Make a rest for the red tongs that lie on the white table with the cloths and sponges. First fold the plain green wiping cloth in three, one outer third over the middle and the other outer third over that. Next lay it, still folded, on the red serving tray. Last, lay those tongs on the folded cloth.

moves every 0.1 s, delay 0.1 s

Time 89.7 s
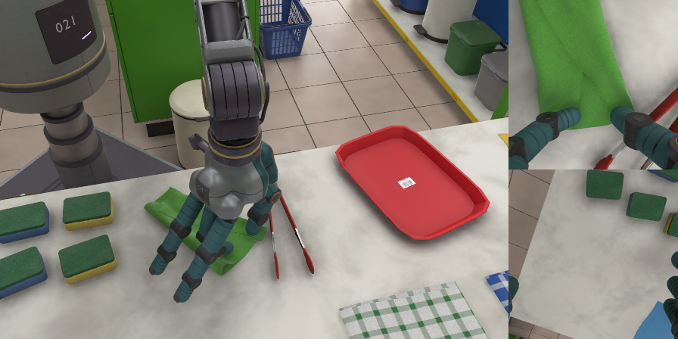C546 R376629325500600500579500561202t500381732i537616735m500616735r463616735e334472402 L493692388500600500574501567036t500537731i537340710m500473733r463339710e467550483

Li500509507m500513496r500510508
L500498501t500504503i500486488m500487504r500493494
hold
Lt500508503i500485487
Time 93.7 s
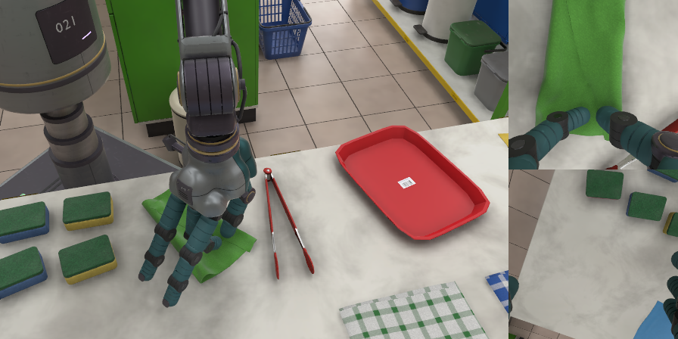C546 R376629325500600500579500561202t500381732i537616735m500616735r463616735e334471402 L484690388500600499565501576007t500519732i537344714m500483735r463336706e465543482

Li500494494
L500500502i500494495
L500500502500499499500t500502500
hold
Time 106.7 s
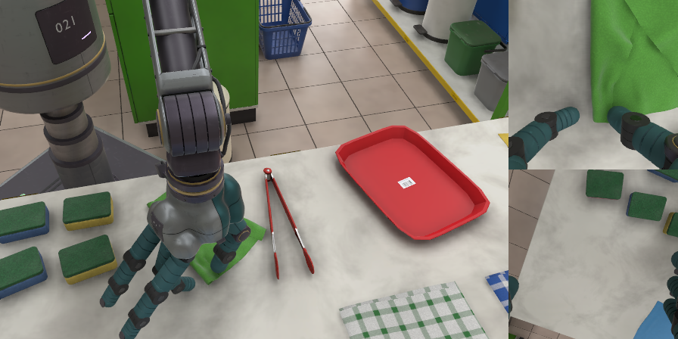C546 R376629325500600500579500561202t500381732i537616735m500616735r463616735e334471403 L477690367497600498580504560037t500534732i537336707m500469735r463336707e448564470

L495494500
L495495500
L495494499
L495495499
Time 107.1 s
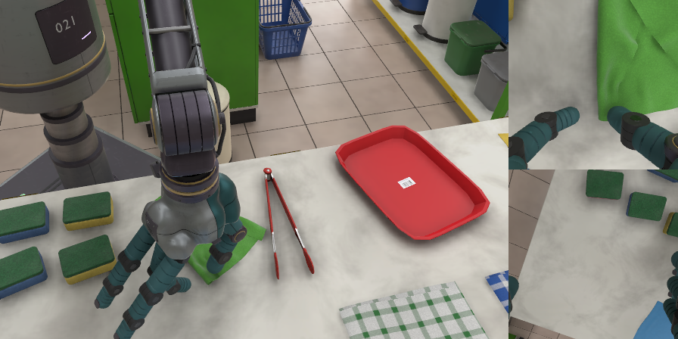C546 R376629325500600500579500561202t500381732i537616735m500616735r463616735e334471402 L475689366497600497580504560037t500534732i537336707m500469735r463336707e447563470

L495496500
hold
L498497502
hold
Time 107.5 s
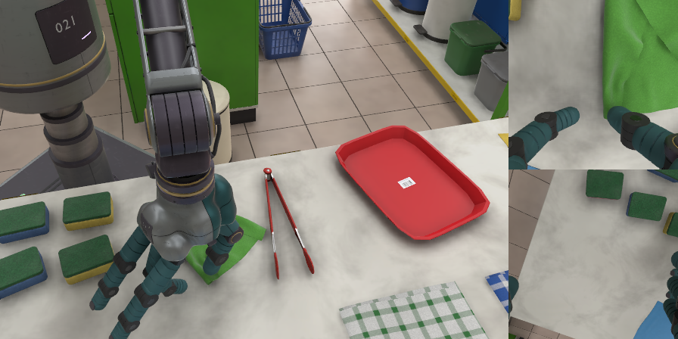C546 R376629325500600500579500561202t500381732i537616735m500616735r463616735e334471402 L474688365497600498580504560037t500534732i537336707m500469735r463336707e446564469

L499497503
hold
hold
L504497505500500499500t500495500m500505500
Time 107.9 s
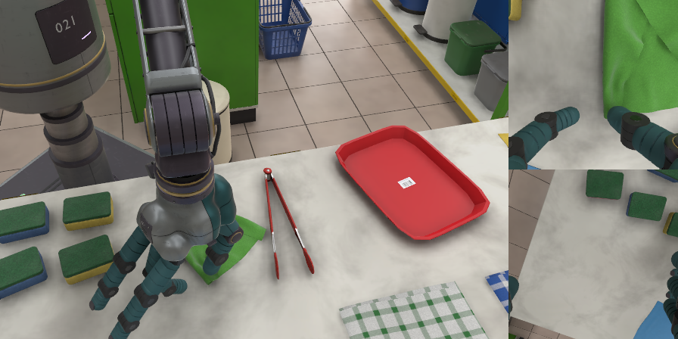C546 R376629325500600500579500561202t500381732i537616735m500616735r463616735e334471403 L474688365497600498580504560037t500534732i537336707m500469735r463336707e446564469

L508496508501500499500
L511495510501500498500m500505500
L511497510501500498500i500501501m500504499r500501501
L510499510501500498500t500494498i500507506m500510497r500507506
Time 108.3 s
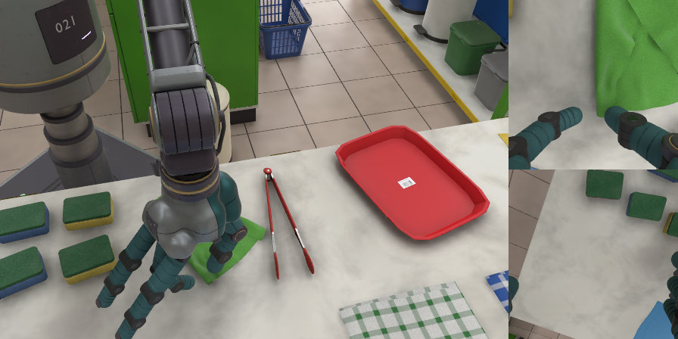C546 R376629325500600500579500561202t500381732i537616735m500616735r463616735e334471403 L477688366498600499580502560028t500530732i537336707m500473735r463336707e447563469

L508501509501500499500t500499500i500499500m500502500r500500501
L505503507m500497501r500498498
L502504505
L500505504
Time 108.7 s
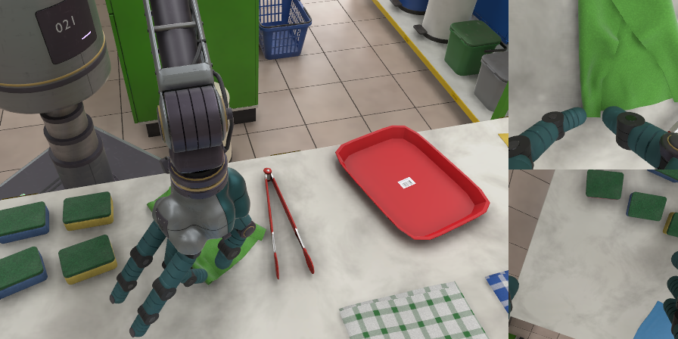C546 R376629325500600500579500561202t500381732i537616735m500616735r463616735e334471402 L481689369500600500580500560022t500528731i537337708m500477734r463338708e448563470

L499504503499500499500
L499502502
L499499502
hold
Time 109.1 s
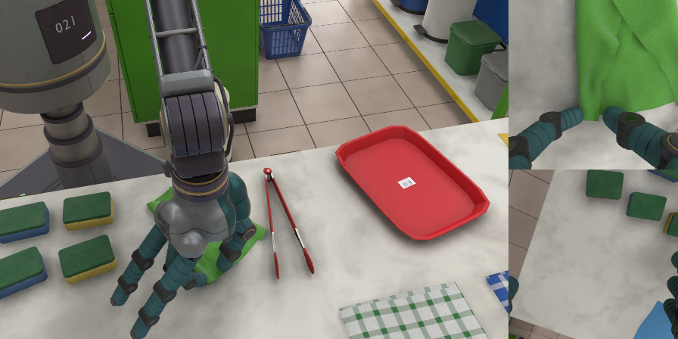C546 R376629325500600500579500561202t500381732i537616735m500616735r463616735e334471402 L481691369500600499580500560025t500528731i537336707m500475734r463336707e448564470

hold
hold
L500490506500500500500t500507500m500494500
L500483509501499500500t500512500m500488500
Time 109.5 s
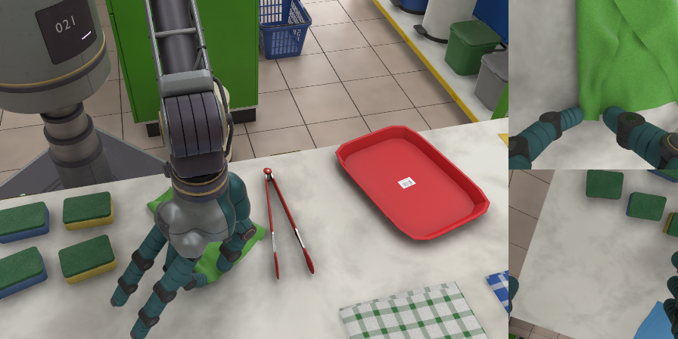C546 R376629325500600500579500561202t500381732i537616735m500616735r463616735e334471402 L481691369500600499580500560025t500528731i537336707m500474734r463336707e448564470

L504483515501497500500t500516500m500484500
L507491521500494501500t500513500m500487500
L510497525500493501500e521488513
L510497525500493501500e520491513
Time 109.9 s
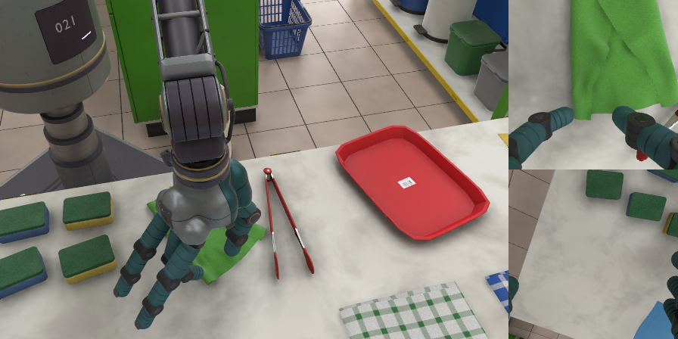C546 R376629325500600500579500561202t500381732i537616735m500616735r463616735e334471402 L483687375501600499576499564058t500544732i537336706m500458734r463336707e457552475

L509496524501493501500
L509496523500493501500
L508500522500493501500
L507504520501494501500
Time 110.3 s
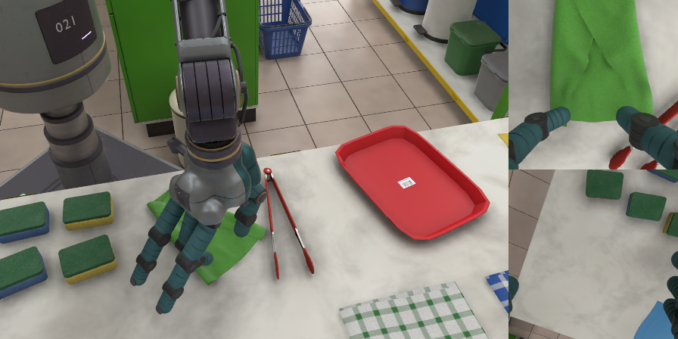C546 R376629325500600500579500561202t500381732i537616735m500616735r463616735e334471402 L486687382501600499571500571062t500546732i537336706m500456734r463336706e463546480

L505506513
L502506506
R499498501 L499506502
L499506502500500500500
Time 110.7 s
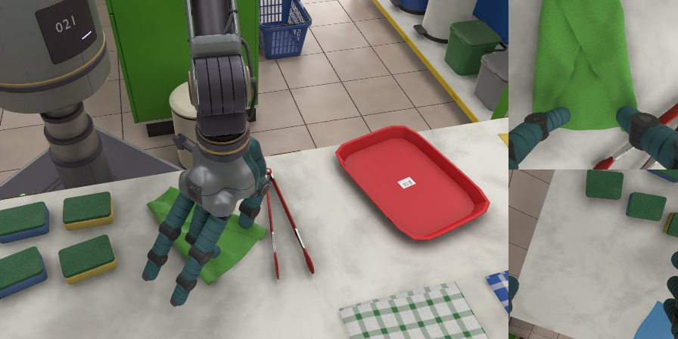C546 R376629325500600500579500561202t500381732i537616735m500616735r463616735e334471402 L489690388500600500567500575062t500546732i537336706m500456734r463336707e466546483

R499498502
hold
hold
hold
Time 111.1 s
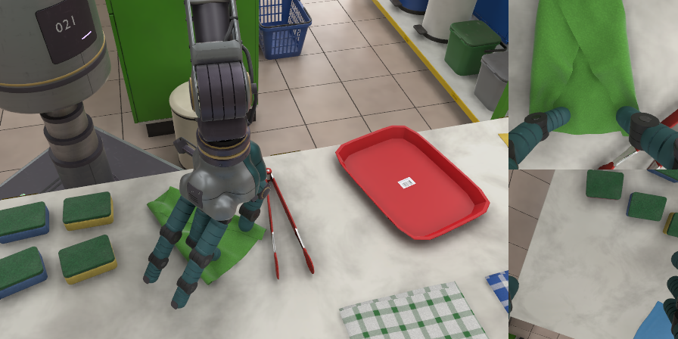C546 R376629325500600500579500561202t500381732i537616735m500616735r463616735e334471402 L488691388500600500566500575062t500546732i537336706m500456734r463336707e466547482

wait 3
L499499501
hold
hold
L500498501
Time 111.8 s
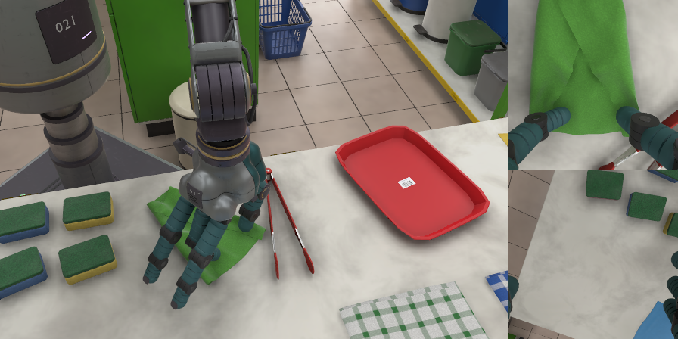C546 R376629325500600500579500561202t500381732i537616735m500616735r463616735e334471402 L488692388500600500567500575062t500547732i537336706m500456734r463336707e465547482

L500498501
hold
Lt500501500
Lt500501501m500486502
hold
Lm500487501
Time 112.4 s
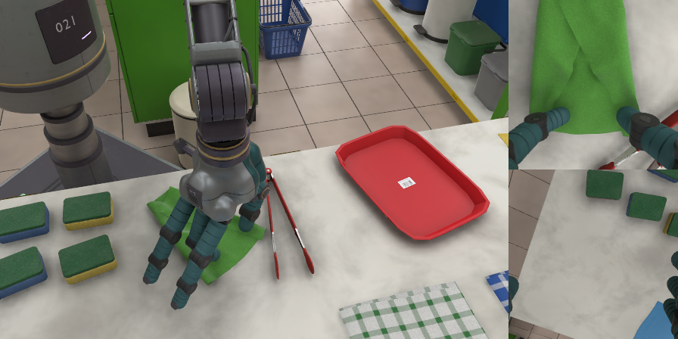C546 R376629325500600500579500561202t500381732i537616735m500616735r463616735e334471402 L488692387500600500567500575065t500547732i537336706m500453735r463336707e465548482

Lm500488500
Lm500489499
Lm500489499
Lm500492499
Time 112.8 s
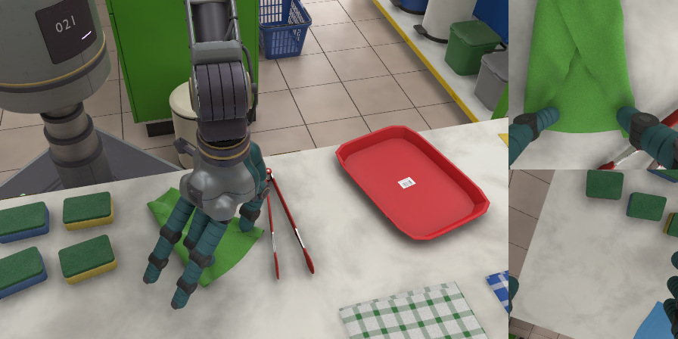C546 R376629325500600500579500561202t500381732i537616735m500616735r463616735e334471402 L489691387500600500567500575080t500547732i537336706m500438735r463336707e465547482

hold
hold
hold
Lm500487500
Lm500485499
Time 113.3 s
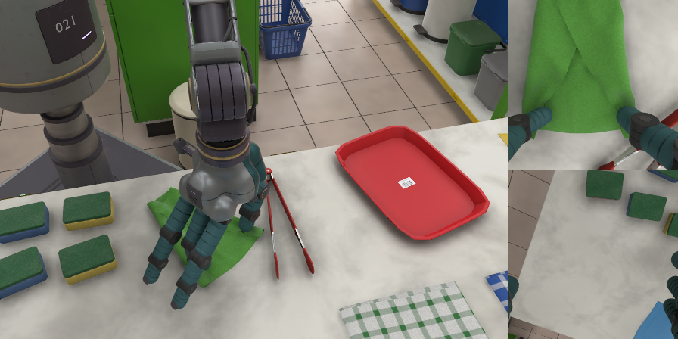C546 R376629325500600500579500561202t500381732i537616735m500616735r463616735e334471402 L488692387500600500567500575088t500547732i537336706m500431734r463336707e465548482

Lm500486499
Lm500491500
Lm500494501
Lm500495501
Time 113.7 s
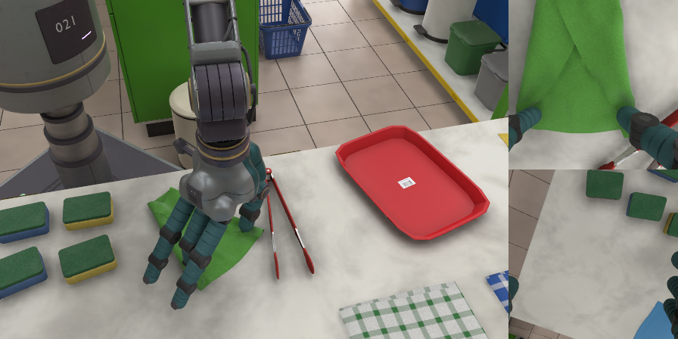C546 R376629325500600500579500561202t500381732i537616735m500616735r463616735e334471402 L488692387500600500567500575106t500547732i537336706m500413734r463336707e465548482

hold
Lm500499500
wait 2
Lm500493500
hold
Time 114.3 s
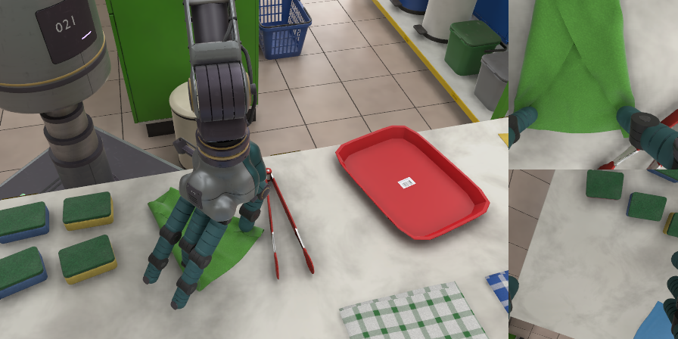C546 R376629325500600500579500561202t500381732i537616735m500616735r463616735e334471402 L488692387500600500567500575109t500547732i537336706m500409735r463336707e465548482

Lm500494500
Lm500494500
Lm500494500
Lm500494500
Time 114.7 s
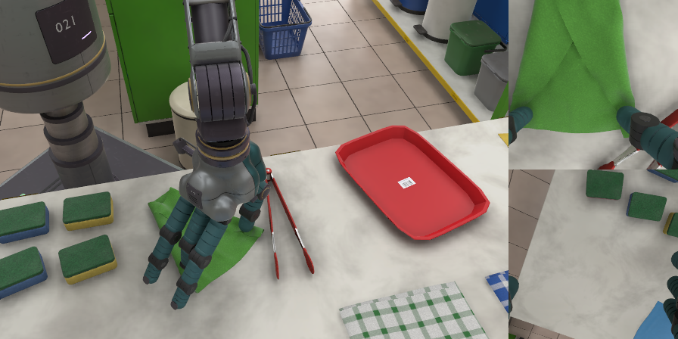C546 R376629325500600500579500561202t500381732i537616735m500616735r463616735e334471402 L488692387500600500567500575117t500547732i537336706m500401735r463336707e465548482

Lm500495500
hold
hold
hold
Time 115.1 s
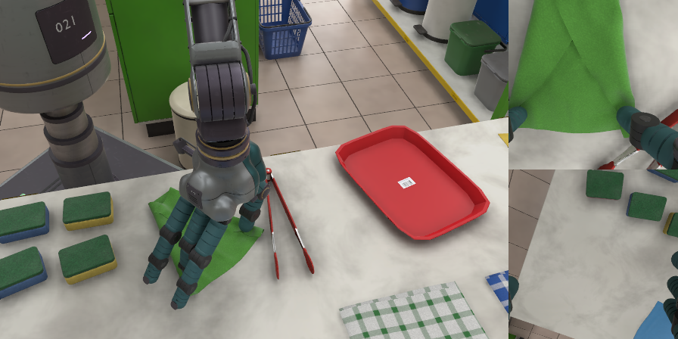C546 R376629325500600500579500561202t500381732i537616735m500616735r463616735e334471402 L488691387500600500567500575125t500547732i537336706m500394735r463336707e465548482

Lt500487500
hold
hold
L499499501
hold
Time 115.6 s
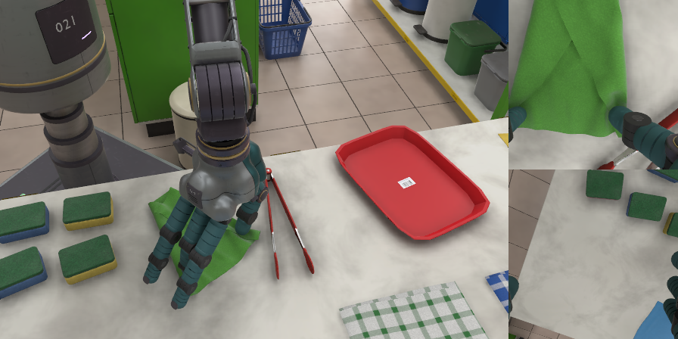C546 R376629325500600500579500561202t500381732i537616735m500616735r463616735e334471402 L489691388500600500567500575113t500535732i537336706m500394735r463336707e465547482

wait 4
L498499498500502500500
L496499494500504500500
L493499490499506500500
L492499488499507500500
